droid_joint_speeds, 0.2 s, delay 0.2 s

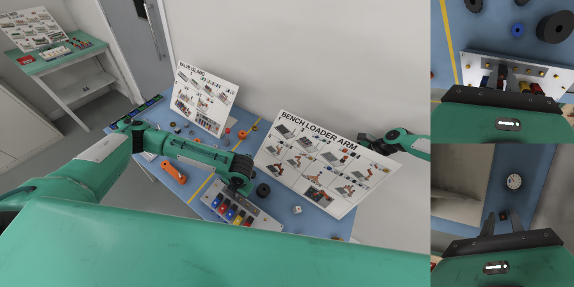R joints 84 65 -119 70 122 -55 -93, 574 -553 61, 4 31 -95, 99 -13 0, 34. L joints 62 14 -99 113 59 -87 71, 360 -40 68, 0 0 -100, -51 -86 0, 19. Torso joints 753. Base. Camera 128 7 715, 58 8 -81, 14 -99 0

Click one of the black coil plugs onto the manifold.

[0.00, -0.01, 0.00, -0.01, 0.01, 0.00, 0.00, 0.69, -0.03, 0.00, -0.02, -0.04, -0.04, 0.04, -0.03, 0.91, 0.000, 0.000, 0.000, 0.00]
